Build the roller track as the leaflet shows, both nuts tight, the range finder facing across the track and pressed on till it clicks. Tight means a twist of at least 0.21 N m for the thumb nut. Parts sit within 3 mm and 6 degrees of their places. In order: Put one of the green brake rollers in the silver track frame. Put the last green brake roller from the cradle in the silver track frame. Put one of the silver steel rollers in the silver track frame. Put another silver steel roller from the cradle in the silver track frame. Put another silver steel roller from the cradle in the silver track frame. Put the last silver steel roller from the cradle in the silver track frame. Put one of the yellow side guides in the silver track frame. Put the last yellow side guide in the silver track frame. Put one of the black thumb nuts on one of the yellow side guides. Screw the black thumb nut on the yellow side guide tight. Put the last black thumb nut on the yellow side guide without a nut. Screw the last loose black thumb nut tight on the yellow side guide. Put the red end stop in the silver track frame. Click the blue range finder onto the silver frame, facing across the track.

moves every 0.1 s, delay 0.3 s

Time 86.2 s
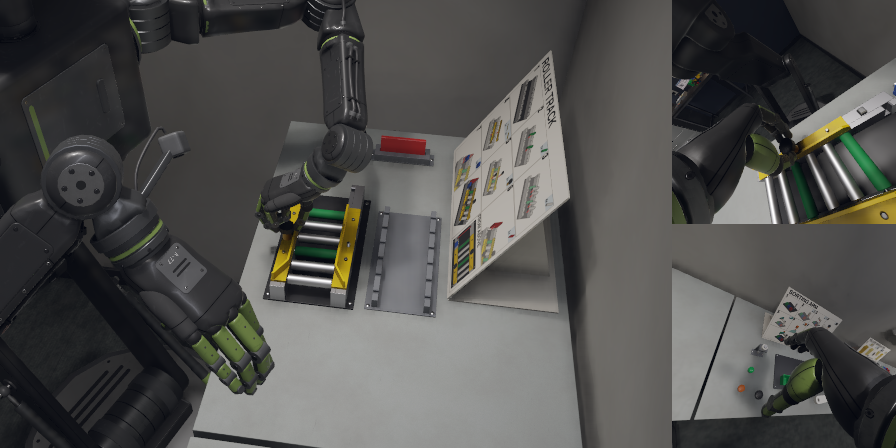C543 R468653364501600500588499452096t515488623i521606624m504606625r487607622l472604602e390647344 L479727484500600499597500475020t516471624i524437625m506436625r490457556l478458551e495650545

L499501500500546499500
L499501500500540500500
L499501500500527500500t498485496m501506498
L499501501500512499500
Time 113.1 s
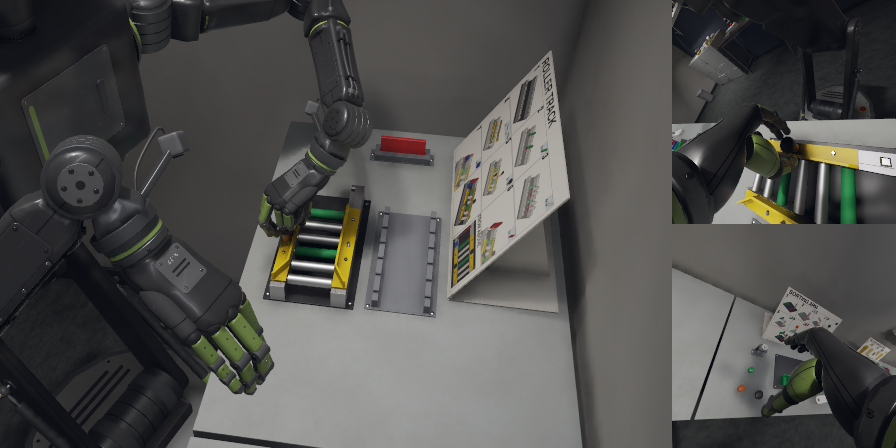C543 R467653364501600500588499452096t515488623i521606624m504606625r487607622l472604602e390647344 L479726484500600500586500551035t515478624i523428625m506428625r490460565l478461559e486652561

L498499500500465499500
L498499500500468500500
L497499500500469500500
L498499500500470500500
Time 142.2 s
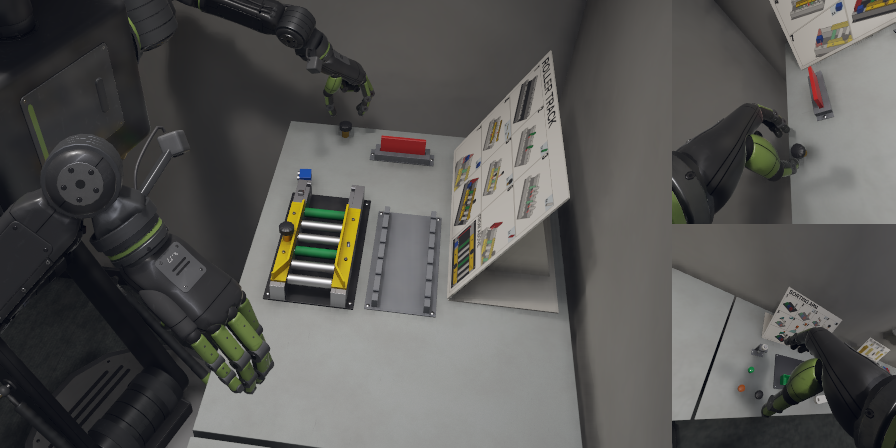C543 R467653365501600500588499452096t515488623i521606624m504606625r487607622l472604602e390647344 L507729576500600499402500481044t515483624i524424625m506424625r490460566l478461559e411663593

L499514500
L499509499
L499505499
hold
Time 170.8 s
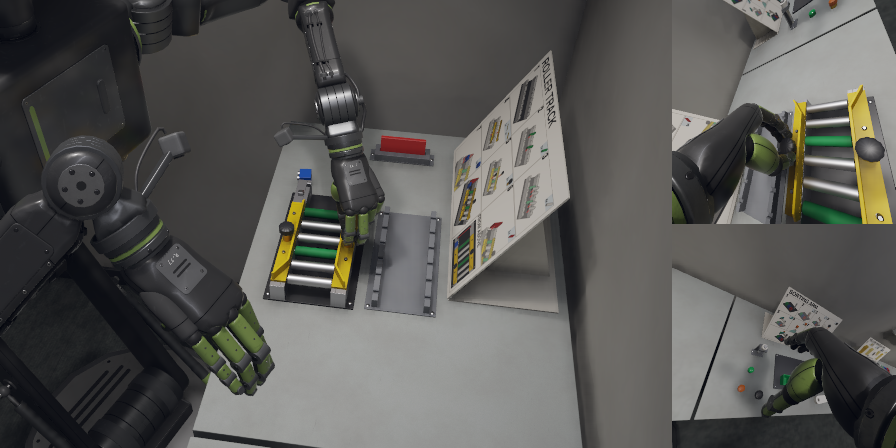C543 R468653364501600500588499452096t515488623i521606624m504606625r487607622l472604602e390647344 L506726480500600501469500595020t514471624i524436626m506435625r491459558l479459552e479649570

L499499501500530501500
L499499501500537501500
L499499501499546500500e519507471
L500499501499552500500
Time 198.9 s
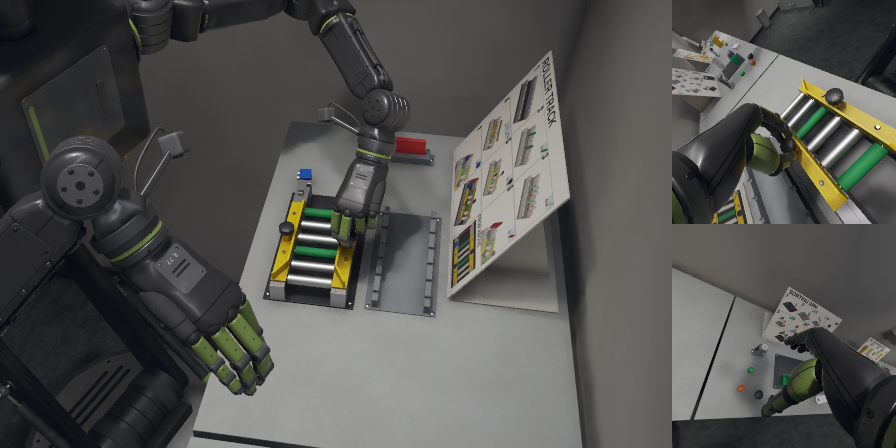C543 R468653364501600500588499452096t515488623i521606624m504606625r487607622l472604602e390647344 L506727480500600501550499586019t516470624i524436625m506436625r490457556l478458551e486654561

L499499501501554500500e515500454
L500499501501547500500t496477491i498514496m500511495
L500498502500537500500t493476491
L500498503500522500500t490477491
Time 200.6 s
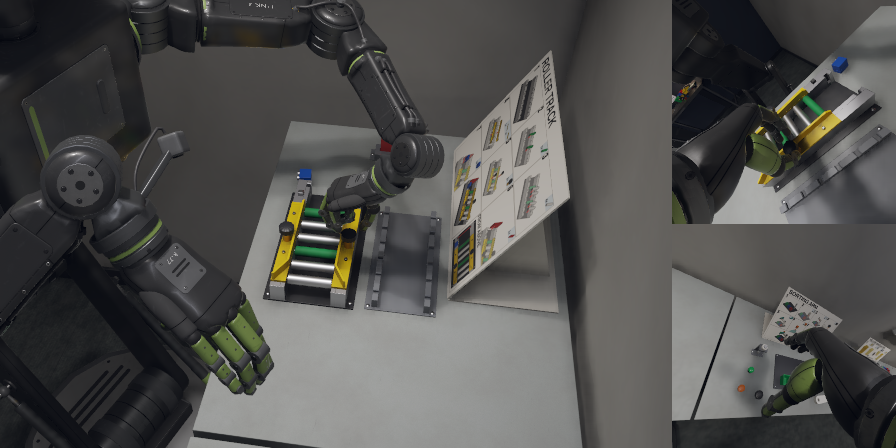C543 R467653364501600500588499452096t515488623i521606624m504606625r487607622l472604602e390647344 L507722482500600501596500470030t522475624i523429626m505432625r490457557l478458552e498655534

L522500557500462500500r500500502e479496543
L522499557500462500500t499500500r500500502
L522499556501462500500l500500502
L522498556501462499500r500500501
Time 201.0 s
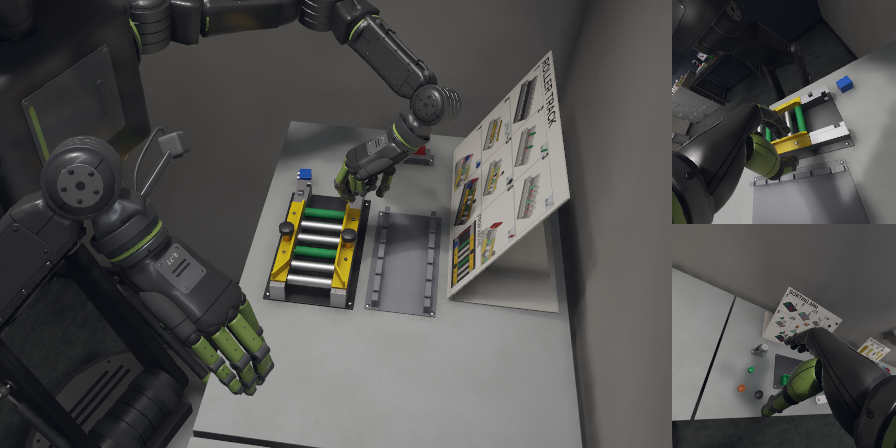C543 R467653364501600500588499452096t515488623i521606624m504606625r487607622l472604602e390647344 L515720501500600500599500515038t516479624i524427626m506427625r490459563l478460556e492652553

L522499556500462499500
L521499556500462499500
L521500554501464499500
L518504547501469500500
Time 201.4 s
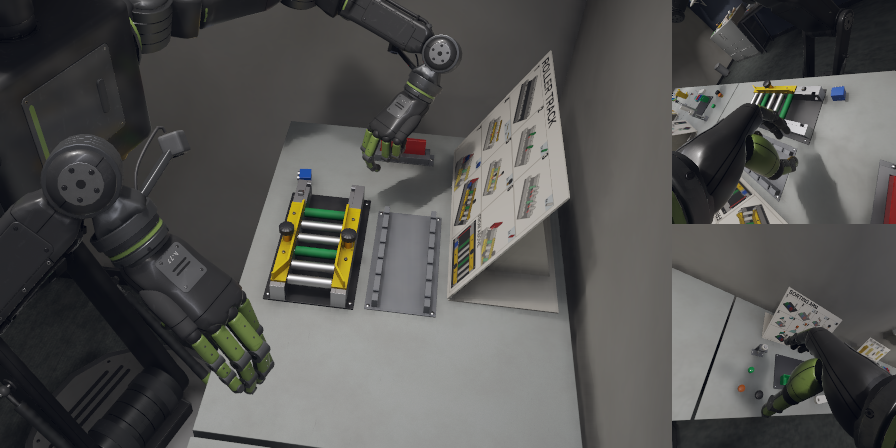C543 R468653365501600500588499452096t515488623i521606624m504606625r487607622l472604602e390647344 L525720526499600500574500567037t515479624i524427626m506427625r490459565l478461559e482650568

L514508536500475500500
L508510521500485499500
L503510510501493499500
L500506503
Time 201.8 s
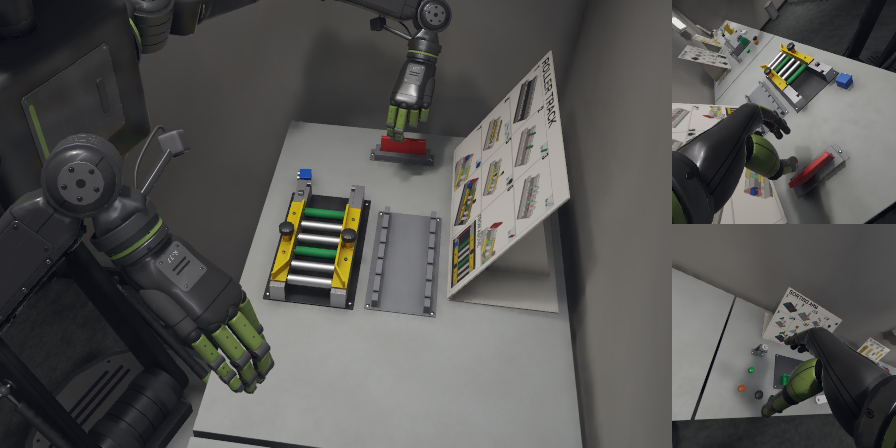C543 R468653365501600500588499452096t515488623i521606624m504606625r487607622l472604602e390647344 L534721550499600500530500595037t515479624i524427626m506427625r490459566l478461559e475650575

L499502500
hold
hold
hold
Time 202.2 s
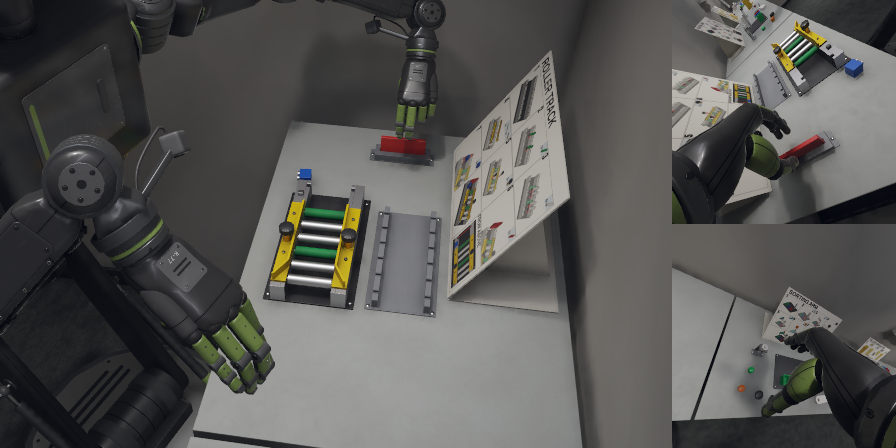C543 R468653365501600500588499452096t515488623i521606624m504606625r487607622l472604602e390647344 L537725556500600500515500599037t515479624i524427626m506427625r490459566l478461559e475652575

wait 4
L498497499
hold
hold
hold
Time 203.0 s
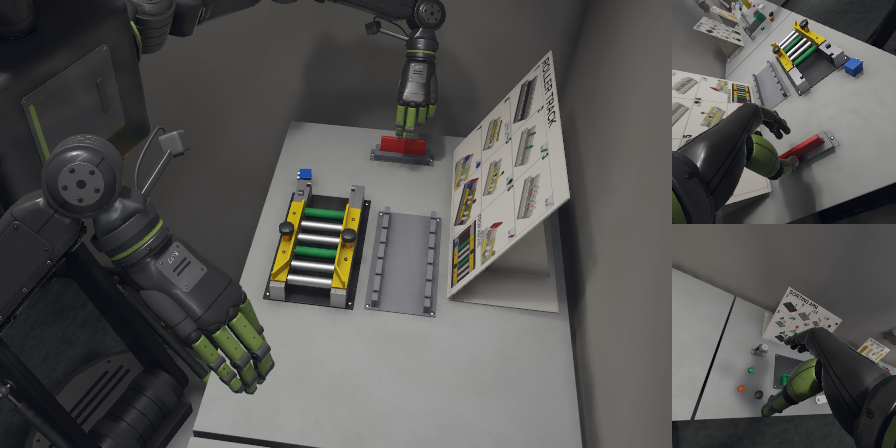C543 R468653365501600500588499452096t515488623i521606624m504606625r487607622l472604602e390647344 L537726556500600500515500599037t515479624i524427626m506427625r490459566l478461559e475652574

L498505500499499500500t500498500i500502500m501501500
L498511500t500489498i499506499m500505499r500500499l501500499
L498516500t500496500i500502500m500501500r500501500l501500500e504505494
L499517500500500499500t501488498i500507499m500506499r500500498l501499498e506505493
L499513500t500499500i500501500m500501500r500500501l500500501
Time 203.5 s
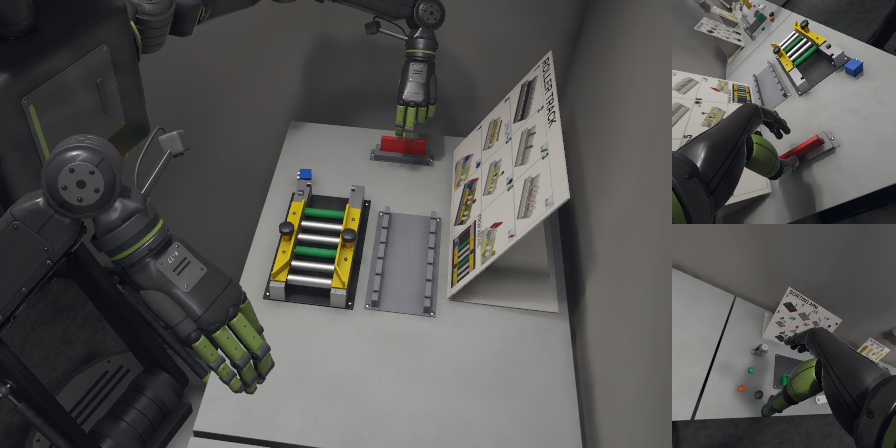C543 R468653365501600500588499452096t515488623i521606624m504606625r487607622l472604602e390647344 L537726556500600500515500599037t515479624i524427626m506427625r490459566l478461559e475652574

L498508500t501491498i499506499m500506499r500500499l500500499
L499504500t499507501i500498500m500499501r500500502l500500501
L499501499r500500501
L498500499t499508502i501496501
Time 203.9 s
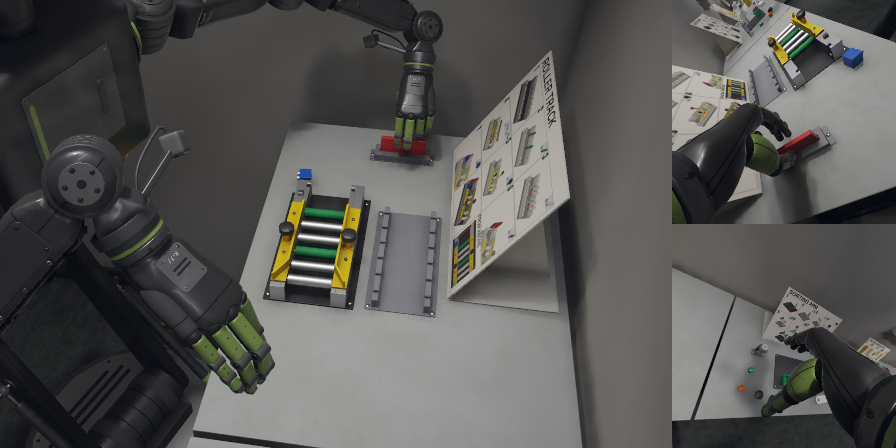C543 R468653365501600500588499452096t515488623i521606624m504606625r487607622l472604602e390647344 L537733556500600500514500599021t516469623i523434625m506432624r490459565l479461558e477654572

hold
hold
hold
Lt500494500i500506500m500505500
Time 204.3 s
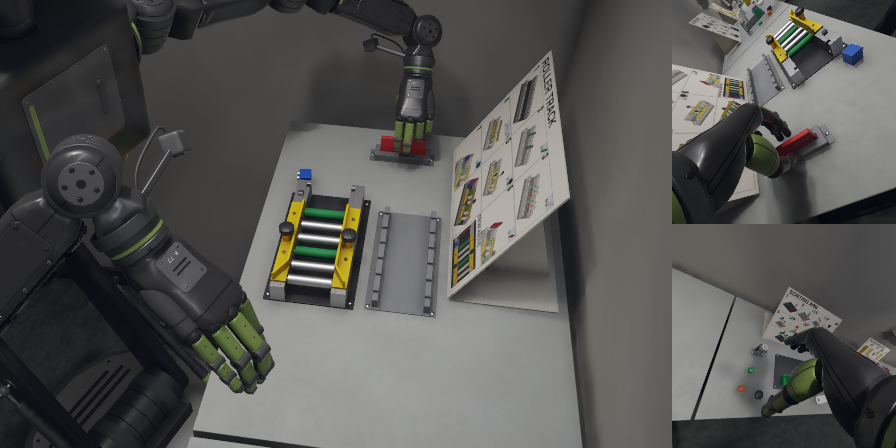C543 R468653365501600500588499452096t515488623i521606624m504606625r487607622l472604602e390647344 L536735556500600500514500599028t515475624i523432625m506432625r490460566l478461559e477655572

hold
Lt500494500i500506500m500505500
Lt500495500i500506500m500505500
Lt500495500i500506500m500505500
Lt500495500i500506500m500505500
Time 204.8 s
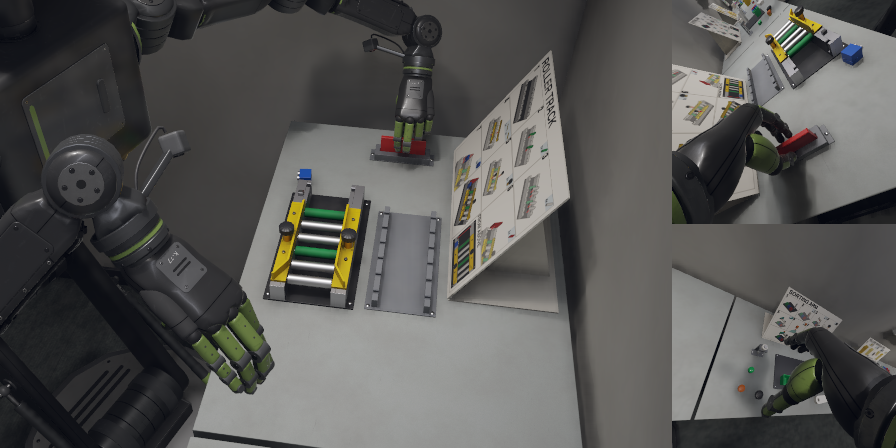C543 R468653365501600500588499452096t515488623i521606624m504606625r487607622l472604602e390647344 L536735556500600500514500599020t515471625i524436626m506436625r490460566l478461559e477655572

Lt500495500i500506500m500505500
Lt500495500i500506500m500505500
Lt500499500i500502500m500505500
Lt500497499i499503499m500501500
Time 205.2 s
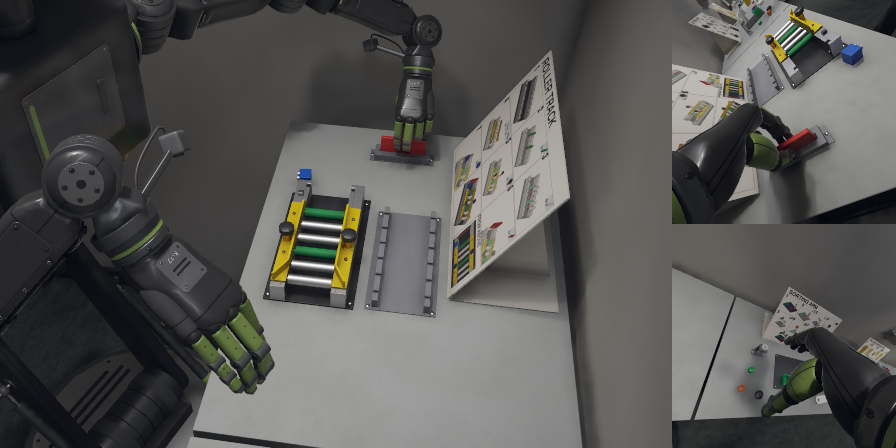C543 R468653365501600500588499452096t515488623i521606624m504606625r487607622l472604602e390647344 L536735556500600500514500599008t515465625i524443626m506442625r490460566l478461559e477655572

Lt501492497i499505498m500502498r500500499l500500499
Lt501489497i499505498m500502498r500500497l501500497
L499498500
L499495500r500500497
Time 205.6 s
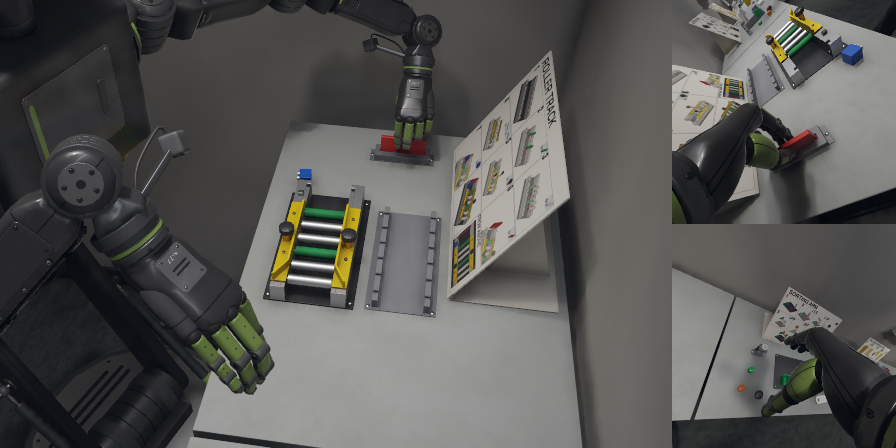C543 R468653365501600500588499452096t515488623i521606624m504606625r487607622l472604602e390647344 L536735556500600500514500599005t515465625i524445626m506444626r490460566l478461559e477655572

L499491499i498506498r500500497l500500498
L499485499t500492497l500500498
L497479499m500504498r500500497l500499498
L492475495
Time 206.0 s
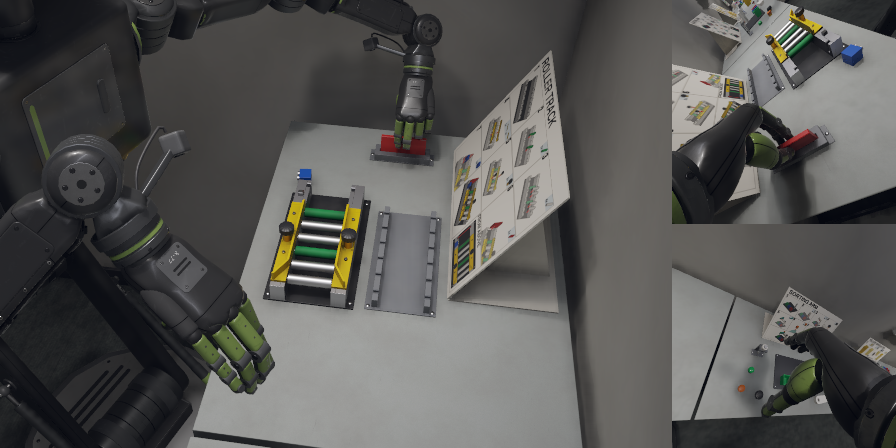C543 R468653365501600500588499452096t515488623i521606624m504606625r487607622l472604602e390647344 L537734556500600500514500599004t515463625i524445626m506444625r490460563l479461556e477655572

L486474488t502491497i499505498r500499498l500499498
L477479479
L468485472
L460492466500500501500t501491498r500499499l500499499
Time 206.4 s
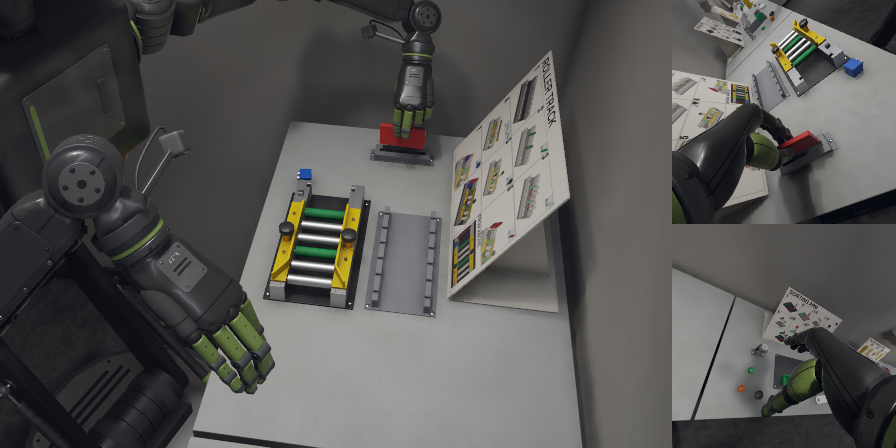C543 R468653365501600500588499452096t515488623i521606624m504606625r487607622l472604602e390647344 L535726555500600500514500599004t514464624i524446626m507444625r490460560l478460554e474651576

L456495462
L454497459
L454498459500501500500
L458500464
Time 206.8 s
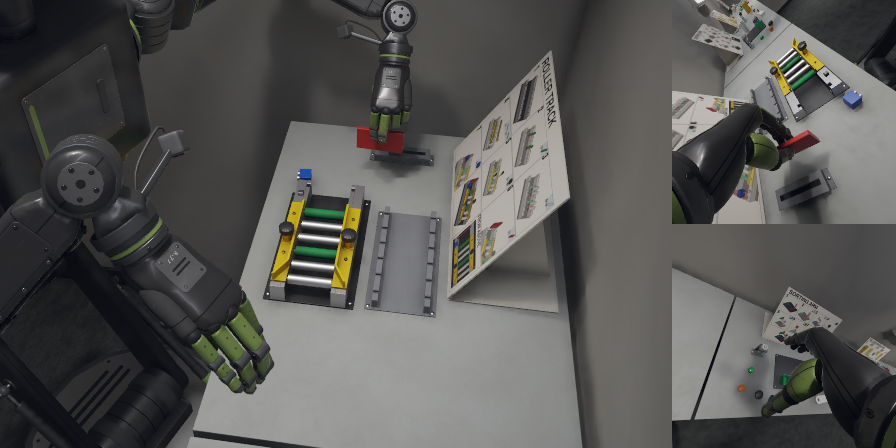C543 R467653365501600500588499452096t515488623i521606624m504606625r487607622l472604602e390647344 L521721542500600500514500599004t515464625i524446626m507444625r490458558l478459552e463645584

L465502470
L477505480
L487506489
L494504496
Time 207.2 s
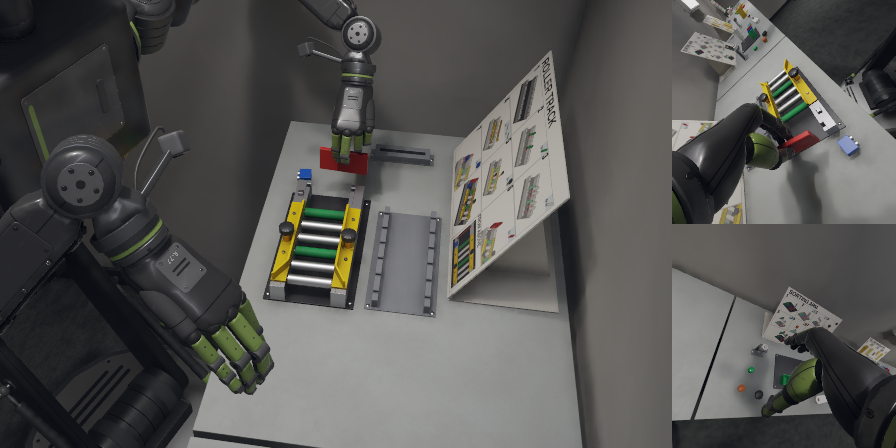C543 R467653365501600500588499452096t515488623i521606624m504606625r487607622l472604602e390647344 L503721525500600501515499599004t515464625i524446626m507444625r490458558l478458552e456641588

L498502499
hold
hold
hold
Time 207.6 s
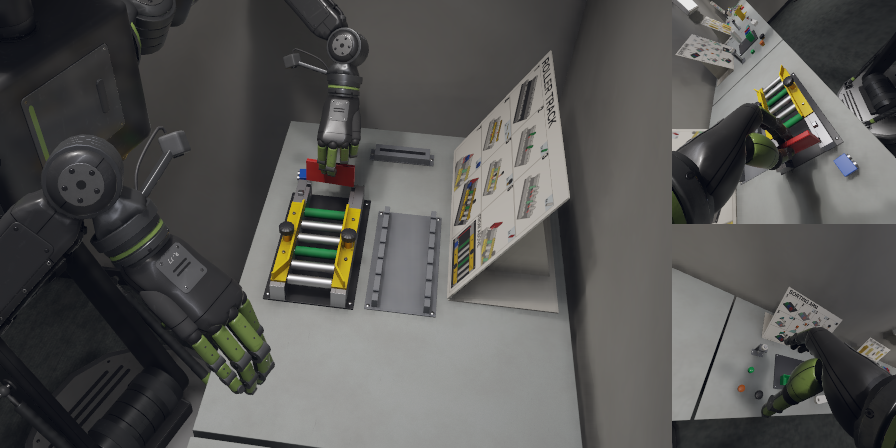C543 R468653365501600500588499452096t515488623i521606624m504606625r487607622l472604602e390647344 L498723521500600500515500599004t515464625i524446626m507444625r490458558l478458552e455641589

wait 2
L501499500501497504500
L502501500502494508500
L502502499501495507500t502491497i499504499r500499499
L501502499
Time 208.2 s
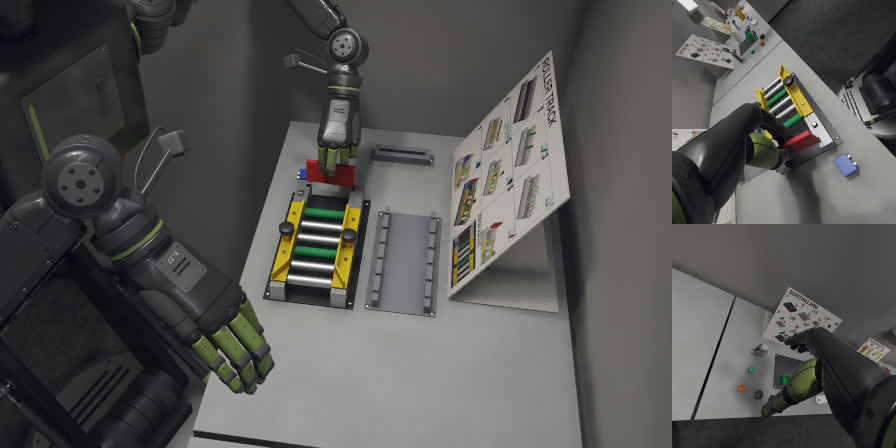C543 R468653365501600500588499452096t515488623i521606624m504606625r487607622l472604602e390647344 L498724521499600500515500599004t515464625i524446626m507444625r490458558l478458552e456641588

L499503500500500501500
L499503500
L500502499
L502501499
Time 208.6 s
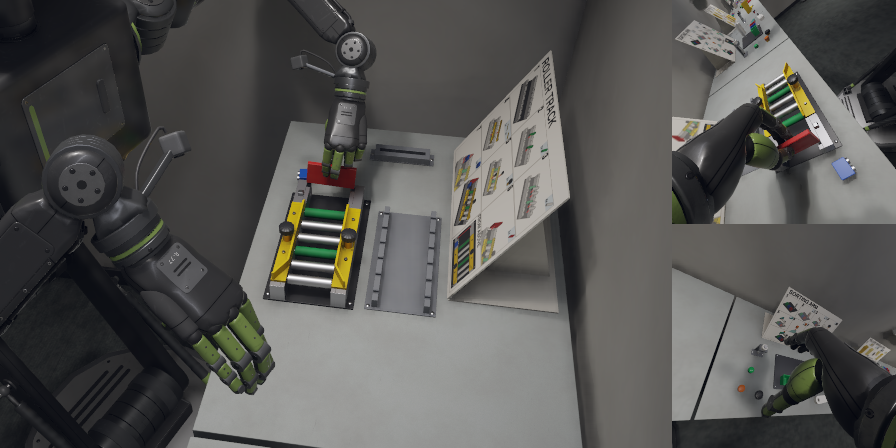C543 R468653365501600500588499452096t515488623i521606624m504606625r487607622l472604602e390647344 L499725521491600501509500600004t515463625i524445626m507444625r490457557l478458552e458642587

L500503500500500498500
L498506500500500495500
L497509501499500494500
L495510501499500495500
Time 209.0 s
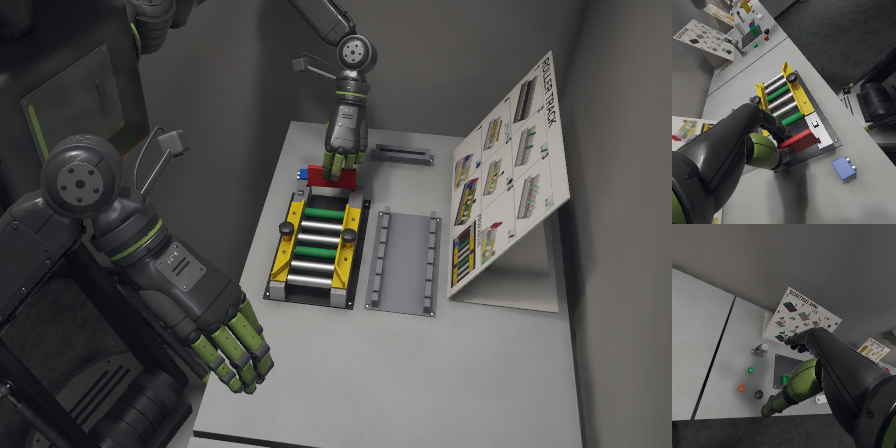C543 R467653365501600500588499452096t515488623i521606624m504606625r487607622l472604602e390647344 L499726521491600501509500600004t516463625i524445626m507444625r490457557l478458552e459643587

L496509501500500496500
L498507500
L499505500
hold
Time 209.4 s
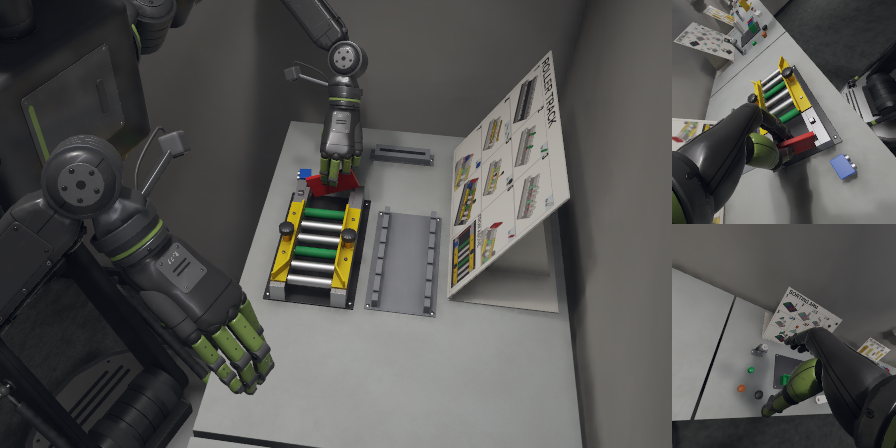C543 R468653365501600500588499452096t515488623i521606624m504606625r487607622l472604602e390647344 L498730521498600501509499600004t516463625i524444626m507444625r490457557l478458552e458642587

hold
L499502500
hold
Lt499492497i499505498m499502499
hold
L499498500
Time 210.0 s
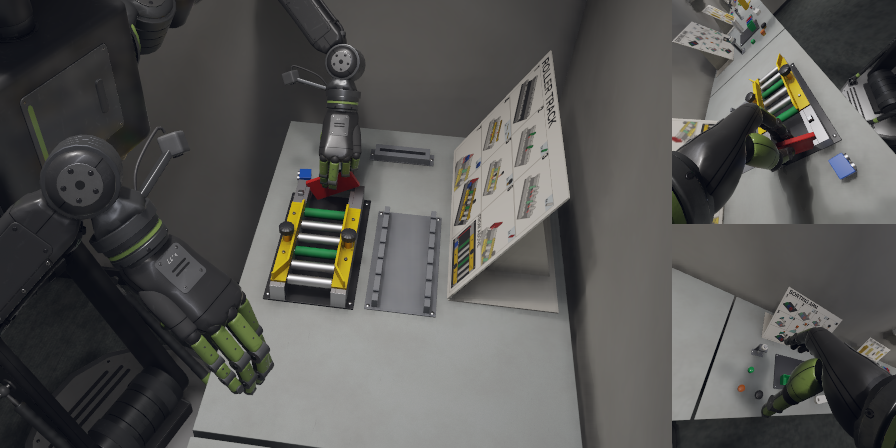C543 R467653364501600500588499452096t515488623i521606624m504606625r487607622l472604602e390647344 L498732521499600501509499600004t516464624i524445626m507445625r490457557l478458552e458643587

L499494500
L499488500
L499484500
L499486500
L498490499
L499494500
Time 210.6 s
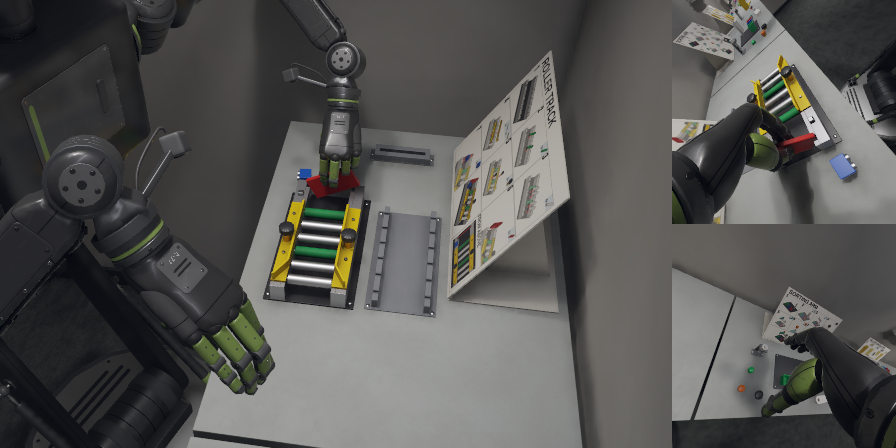C543 R468653365501600500588499452096t515488623i521606624m504606625r487607622l472604602e390647344 L498730521499600501509499600004t515464624i524445626m506444625r490457557l478458552e457642588

L499496500
hold
hold
hold
